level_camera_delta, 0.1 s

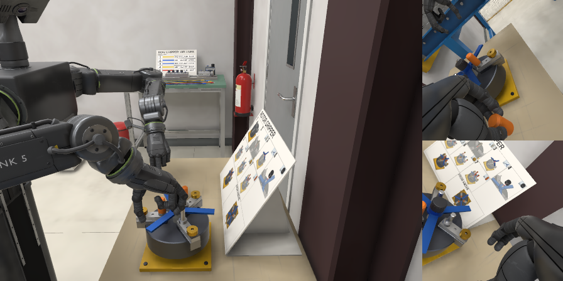R -102 331 456, 0 100 0, 90 0 44, 51, tips 13 7 104, 20 71 105, 5 71 105, -8 34 55, -18 33 50. L -172 415 775, 0 100 0, -28 0 96, 12, tips 12 -25 104, 20 -49 105, 4 -50 105, -8 -34 48, -18 -34 43. Base. Camera 542, 0 38 93, 100 1 0

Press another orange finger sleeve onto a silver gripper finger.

R500500500500500500501t499500500i500500500m500501499l501500499 L528481460499477499488t502482494i498510497m500509496r499500500l500499499 B500500500
